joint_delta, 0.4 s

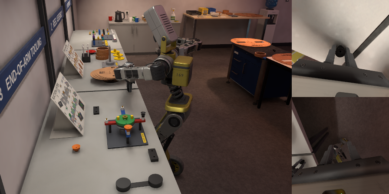R joints 85 121 -76 128 -82 96 60, 199 -470 185, 0 0 -100, -80 -60 0, 42. L joints 75 -11 -96 71 -103 83 -47, 378 -138 18, 1 0 -100, 75 -66 1, 27. Torso joints 390. Base. Camera -326 1650 877, 27 -86 -43, -95 -31 2

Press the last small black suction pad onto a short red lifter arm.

L517524511541510515515487 B500500500
